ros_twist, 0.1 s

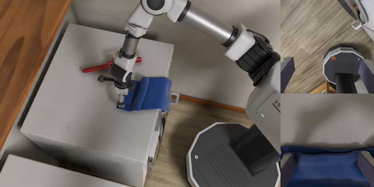R 461 -486 5, 0 -1 -100, -67 -74 1, 96. L 680 247 209, 0 0 -100, 0 -100 0, 96. Camera 667 10 1139, -22 -37 -90, -86 51 0

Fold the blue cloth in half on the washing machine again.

right_twist: {linear: {x: 0.000, y: 0.000, z: 0.000}, angular: {x: 0.00, y: 0.00, z: 0.00}}
right_gripper: {position: 0.096}
left_twist: {linear: {x: 0.000, y: 0.000, z: 0.000}, angular: {x: 0.00, y: 0.00, z: 0.00}}
left_gripper: {position: 0.096}
